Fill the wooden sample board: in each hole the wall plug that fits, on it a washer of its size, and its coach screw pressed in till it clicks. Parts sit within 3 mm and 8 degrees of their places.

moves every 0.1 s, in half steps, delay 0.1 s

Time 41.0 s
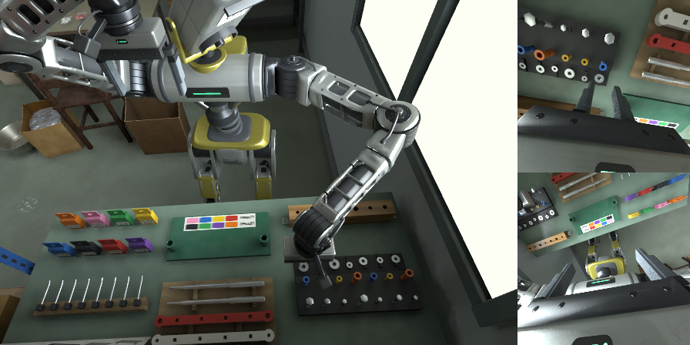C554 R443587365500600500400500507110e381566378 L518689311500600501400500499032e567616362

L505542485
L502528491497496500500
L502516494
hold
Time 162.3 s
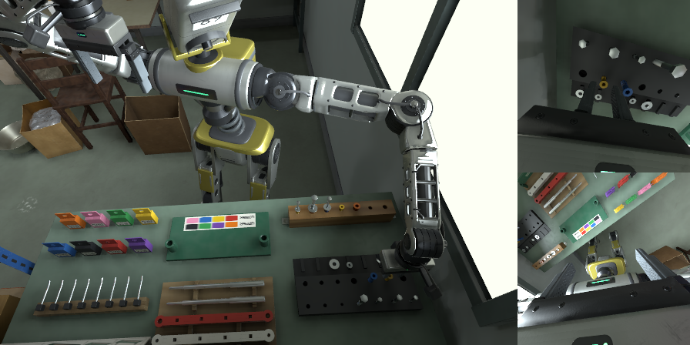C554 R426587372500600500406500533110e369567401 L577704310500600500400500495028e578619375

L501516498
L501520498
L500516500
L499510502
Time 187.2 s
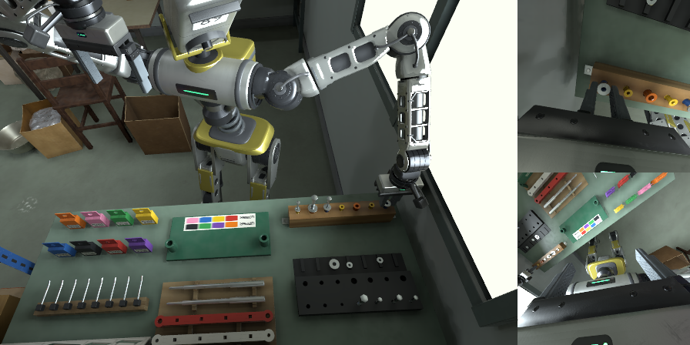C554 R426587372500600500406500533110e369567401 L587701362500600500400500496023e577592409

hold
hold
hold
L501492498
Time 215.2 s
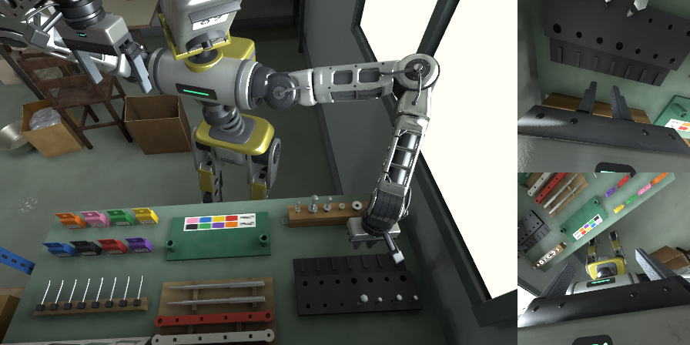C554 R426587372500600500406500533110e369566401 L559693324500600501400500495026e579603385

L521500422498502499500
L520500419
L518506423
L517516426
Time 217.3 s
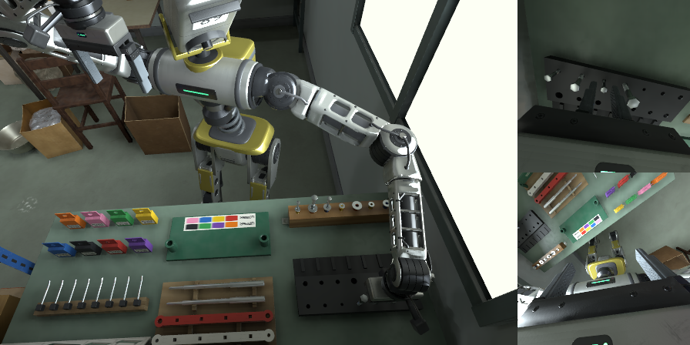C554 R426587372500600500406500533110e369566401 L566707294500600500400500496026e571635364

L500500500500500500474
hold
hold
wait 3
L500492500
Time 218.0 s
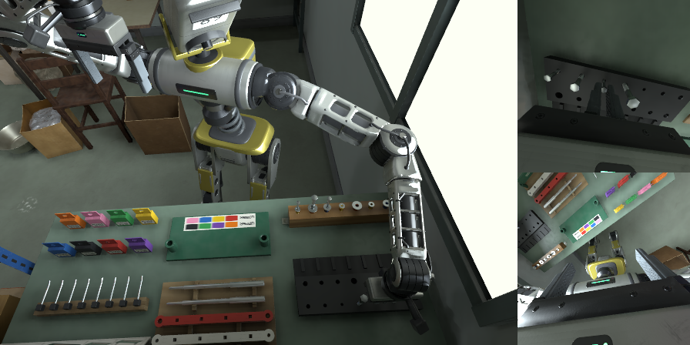C554 R426587372500600500406500533110e369566401 L566707294500600500400500496010e571635364

L500484500
L500472500
L500462500
L501450503
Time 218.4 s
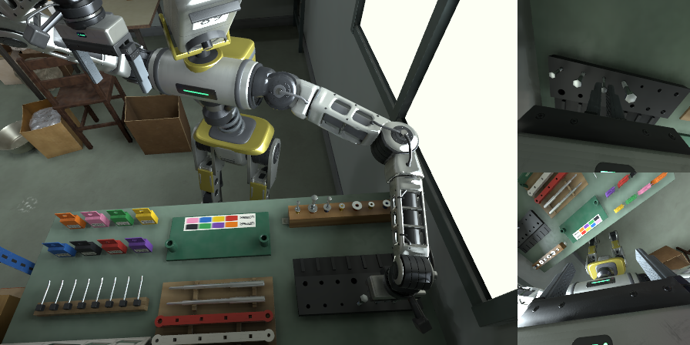C554 R426587372500600500406500533110e369566401 L566702294500600500400500496010e572633364

L498440508
L497440525
L495444544
L491458558
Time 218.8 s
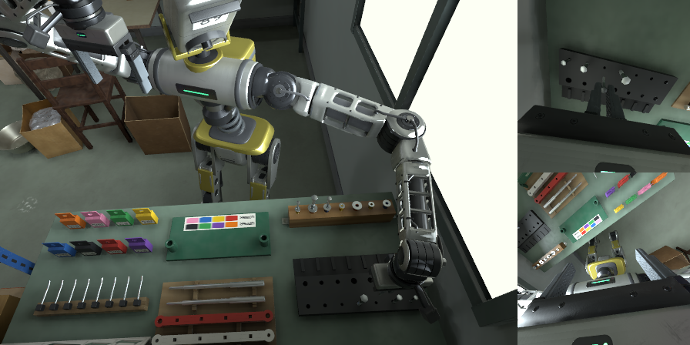C554 R426587372500600500406500533110e369566401 L566689298500600500400500496010e575627368

L487474567
L483488574e516430556
L482496576e510438553
L480500577
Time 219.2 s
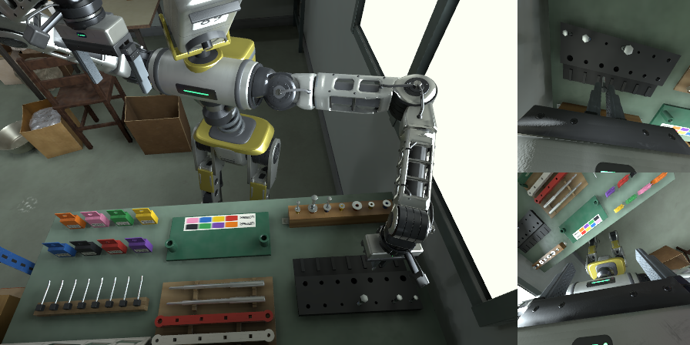C554 R426587372500600500406500533110e369566401 L562684315500600500400500496010e580609382

L481500575
L482500576
L482498576
L481498575
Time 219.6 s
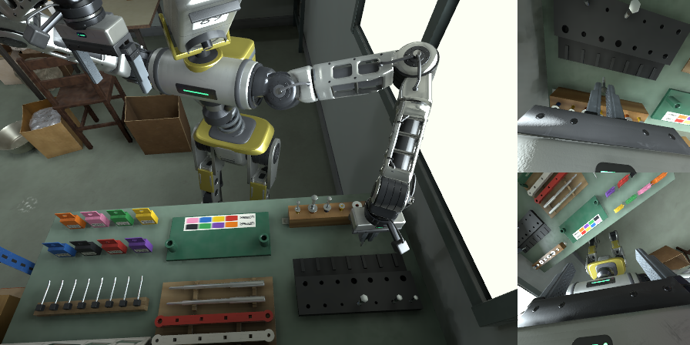C554 R426587372500600500406500533110e369566401 L558684332500600500400500496010e579597393

L481500575
L482502576
L485502575
L489504570
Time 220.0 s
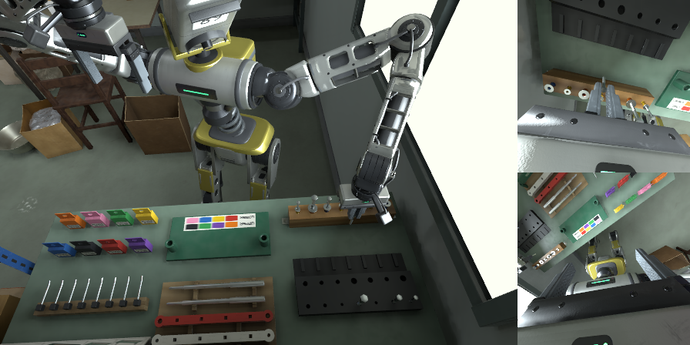C554 R426587372500600500406500533110e369566401 L554684348500600500400500496010e576588403

L494506561
L497506549
L498504539500498500500
L499502526
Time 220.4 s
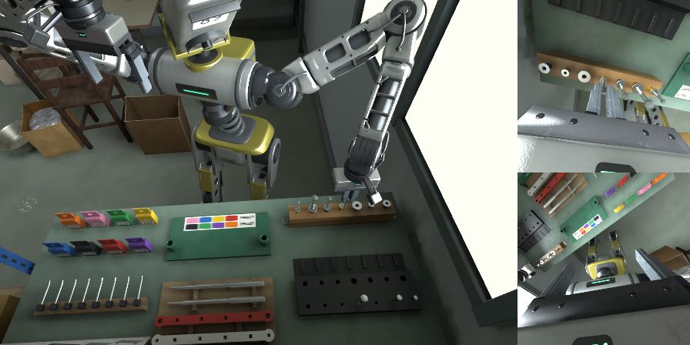C554 R426587372500600500406500533110e369566401 L553686359500600500400500496010e574584409

L500502515
hold
hold
hold
hold
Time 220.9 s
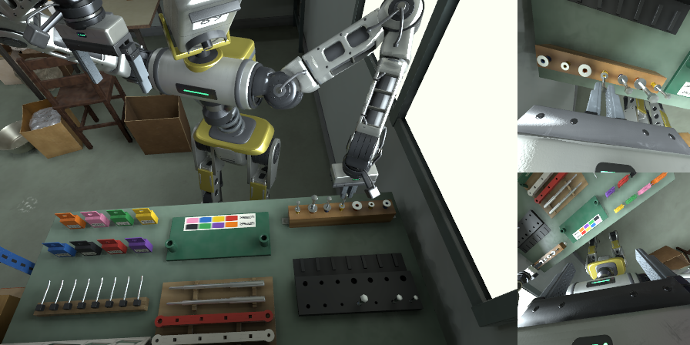C554 R426587372500600500406500533110e369566401 L553686362500600500400500495010e572582411

hold
L499502497
L499504497
L500506500
L499506502
L500506500
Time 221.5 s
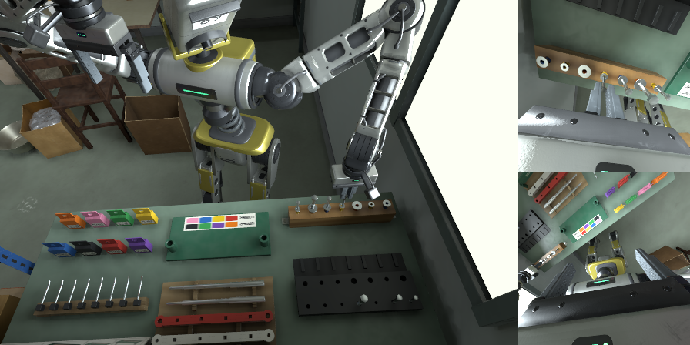C554 R426587372500600500406500533110e369566401 L553687361500600500400500495010e573582410

L500506500
L500506500
L500506500
L500506500
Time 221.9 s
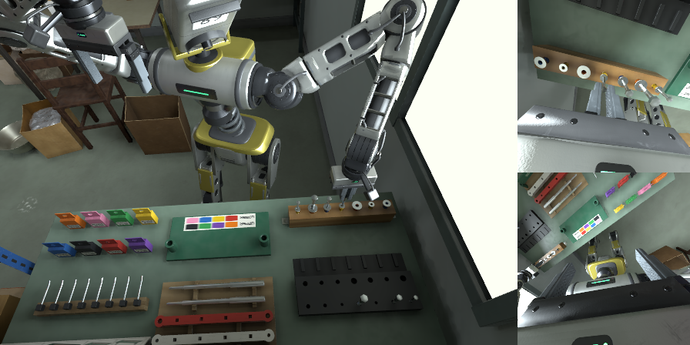C554 R426587372500600500406500533110e369566401 L553688361500600500400500495010e573583409

L500506500
hold
L500502500
hold
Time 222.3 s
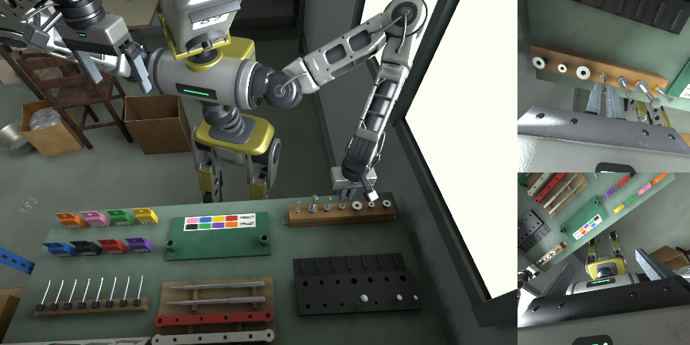C554 R426587372500600500406500533110e369566401 L553689361500600500400500495010e573583408

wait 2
L499504497
L499506497e505510498
L501508498
L501510498
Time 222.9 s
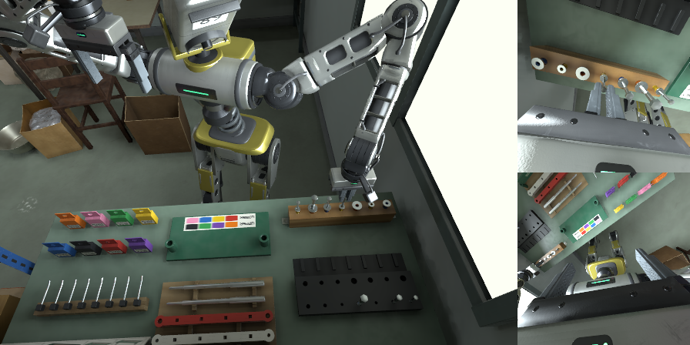C554 R426587372500600500406500533110e369566401 L552690361500600500400500495010e574584408

L500510500
L500510500
L500512500
L500514500
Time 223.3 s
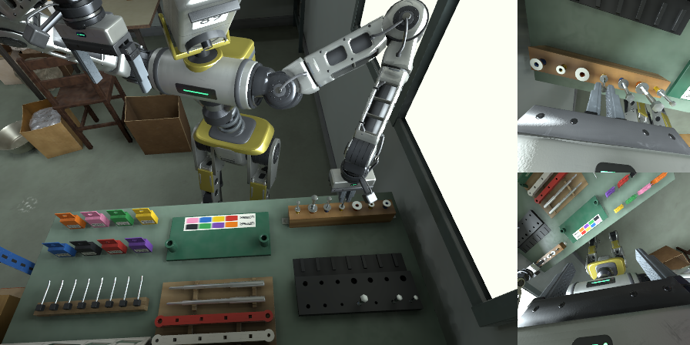C554 R426587372500600500406500533110e369566401 L552691361500600500400500495010e575585407

L500516500
L500514500
L502514501
L502518501
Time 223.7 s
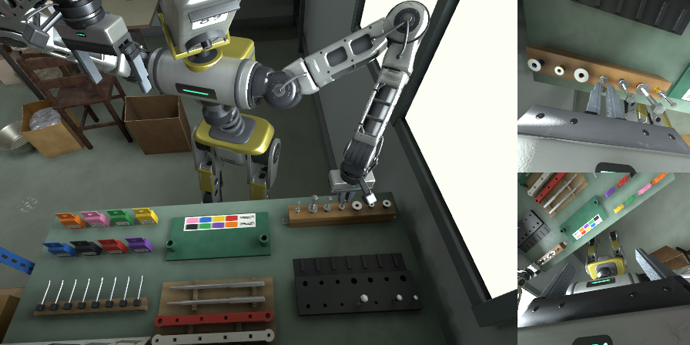C554 R425587372500600500406500533110e369566401 L552692361500600500400500495010e575586406

L500500500
hold
hold
hold
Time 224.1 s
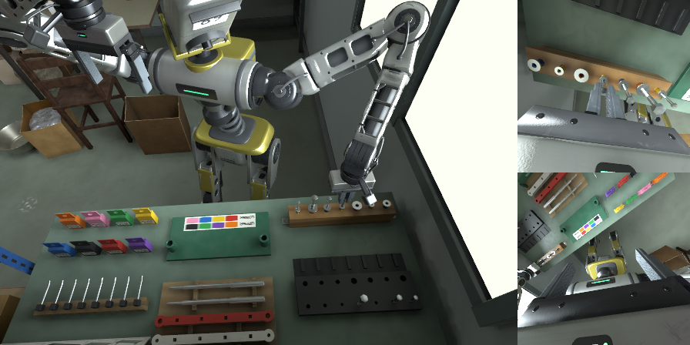C554 R426587372500600500406500533110e369566401 L552692361500600500400500495010e575586406

hold
hold
L502500501500500500514
L502500501500500500513
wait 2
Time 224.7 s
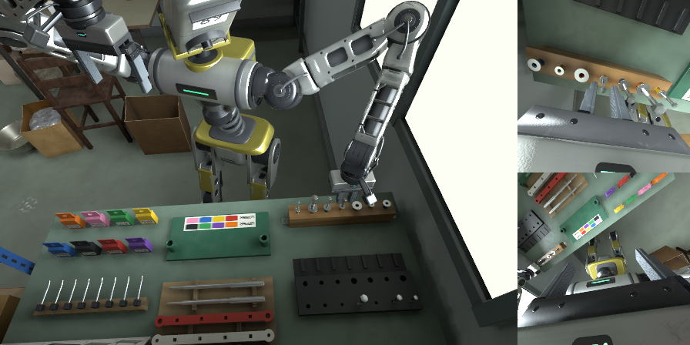C554 R426587372500600500406500533110e369566401 L552692361500600500400500495023e575586406

L500496500
L499488497
L499482488
L500482471
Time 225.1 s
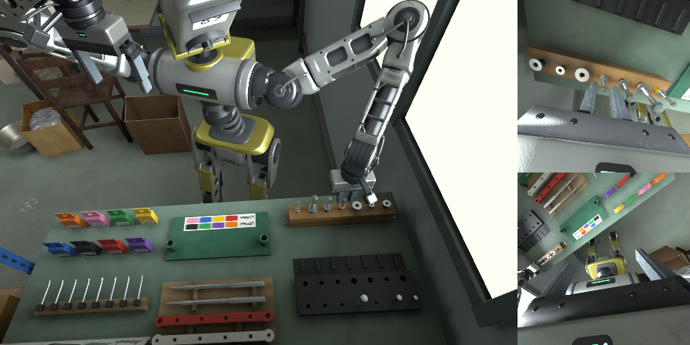C554 R426587372500600500406500533110e369566401 L552690361500600500400500495023e574585407

L505488452
L508496435
L518502429
L530504430
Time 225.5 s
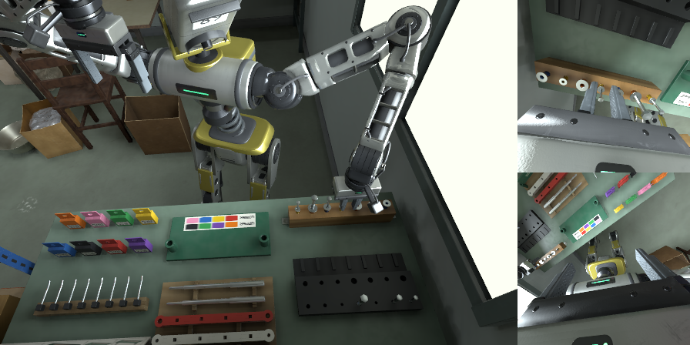C554 R426587372500600500406500533110e369566401 L554688349500600500400500495023e577590400

L539506434
L545508437
L547508438
L547508438
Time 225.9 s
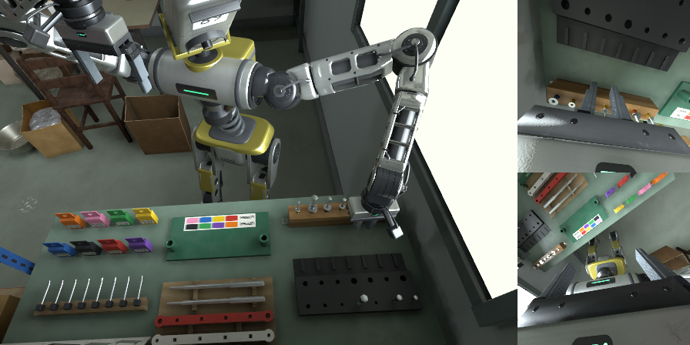C554 R426587372500600500406500533110e369566401 L561689336500600500400500495023e579596395

L547508436
L547508438
L547506438
L547506438
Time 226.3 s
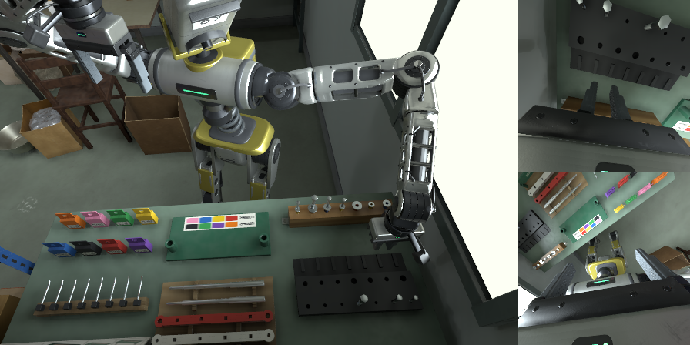C554 R426587372500600500406500533110e369566401 L573691321499600501400499495023e580607384

L547506438
L545506437
L543510436
L540520437
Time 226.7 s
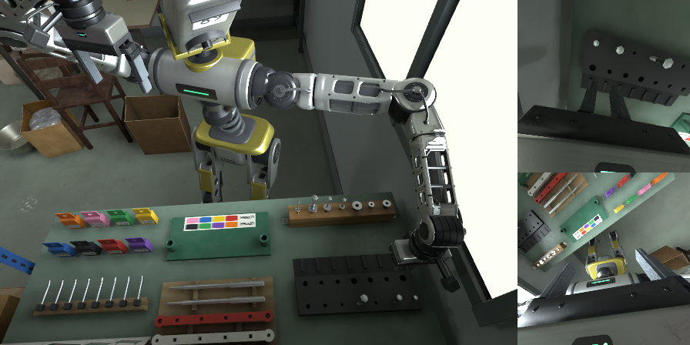C554 R426587372500600500406500533110e369566401 L583693307499600500400499495023e578619374

L531530448
L515534463
L506530474
L503522484
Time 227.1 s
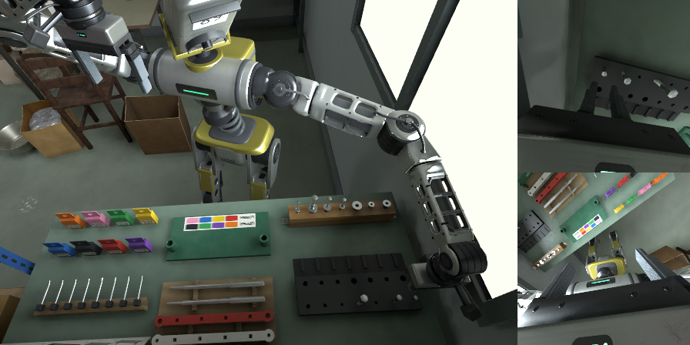C554 R426587372500600500406500533110e369566401 L588699297499600501400499495023e573630365

L502512492
L502504496
hold
L500500500
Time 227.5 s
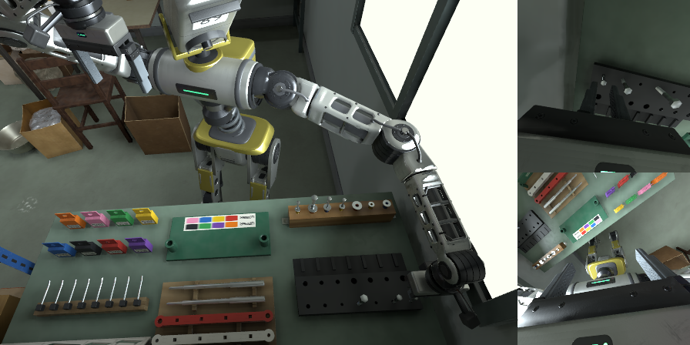C554 R426587372500600500406500533110e369566401 L589701295500600500400500495023e572631364

hold
L500502500
L501506498500502500500
L502514496
L502520496
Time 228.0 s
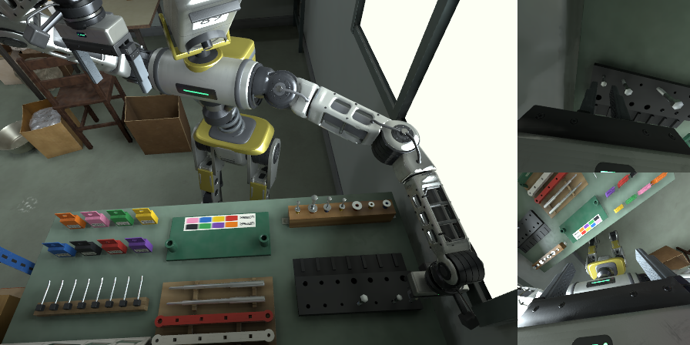C554 R426587372500600500406500533110e369566401 L589702295500600500400500496023e572632364

L499520497
L499514497
L500506500
L500502500
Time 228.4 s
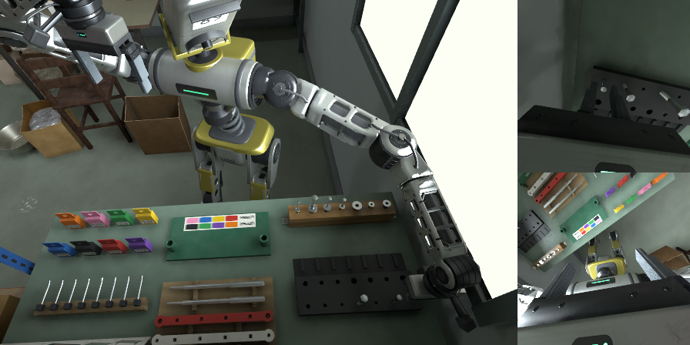C554 R426587372500600500406500533110e369566401 L589706295500600500400500496023e570634362

hold
hold
L500500500500500500477
hold
hold
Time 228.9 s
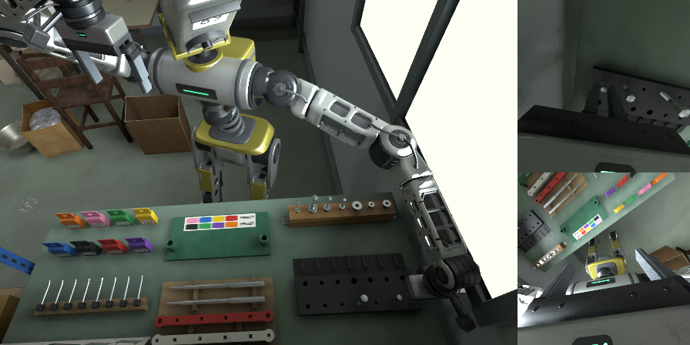C554 R426587372500600500406500533110e369566401 L589706295500600500400500496010e570634362

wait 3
L500492500
L500484500
L500472500
L500462500
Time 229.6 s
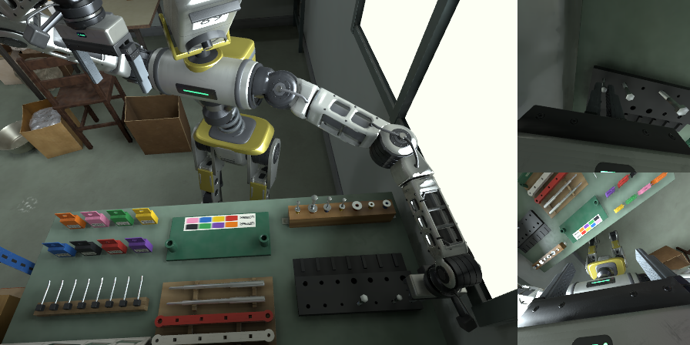C554 R426587372500600500406500533110e369566401 L589704295500600500400500496010e571632363

L499450502
L497442507
L495438524
L493444543
